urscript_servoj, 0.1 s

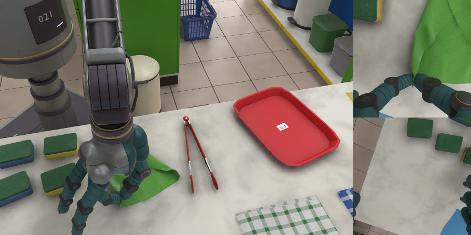R joints 43 26 3 97 -23 46 -96, 522 -663 276, 0 0 -100, 34 94 0, 202, tips 0 -119 232, 37 116 235, 0 116 235, -37 116 235. L joints -25 99 24 31 -43 65 -69, 745 -361 50, -3 -7 -100, 43 90 -8, 0, tips 0 16 232, 37 -132 229, 0 -10 235, -37 -125 232. Torso joints 236. Camera 1102 -658 797, -37 58 -72, 85 53 0
servoj([0.7480, 0.4514, 0.0523, 1.6994, -0.4044, 0.7962, -1.6725]) # right
rq_move(0) # right
set_thumb([0.000, -0.119, 0.232]) # right
set_index([0.037, 0.116, 0.235]) # right
set_middle([0.000, 0.116, 0.235]) # right
set_ring([-0.037, 0.116, 0.235]) # right
servoj([-0.4296, 1.7277, 0.4249, 0.5387, -0.7447, 1.1354, -1.2036]) # left
rq_move(255) # left
set_thumb([0.000, 0.016, 0.232]) # left
set_index([0.037, -0.132, 0.229]) # left
set_middle([0.000, -0.010, 0.235]) # left
set_ring([-0.037, -0.125, 0.232]) # left
set_torso([0.236])

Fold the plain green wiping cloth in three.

servoj([-0.3972, 1.6991, 0.4286, 0.5790, -0.7371, 1.1240, -1.2124]) # left
set_thumb([0.000, -0.010, 0.220]) # left
set_index([0.037, -0.128, 0.231]) # left
set_middle([0.000, 0.030, 0.213]) # left
set_ring([-0.037, -0.124, 0.232]) # left
